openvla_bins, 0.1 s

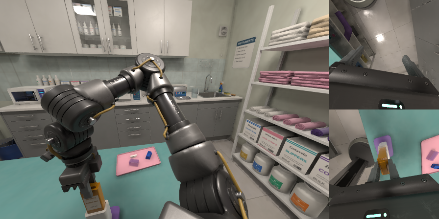R -234 251 346, 0 94 34, -22 -33 92, 23. L -548 385 -199, 0 94 34, -44 31 -84, 110. Base. Head -64 20. Camera 557, 0 -94 -34

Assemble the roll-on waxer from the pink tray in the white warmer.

128 130 129 128 128 128 0 128 128 128 128 128 128 255 128 128 128 128 128
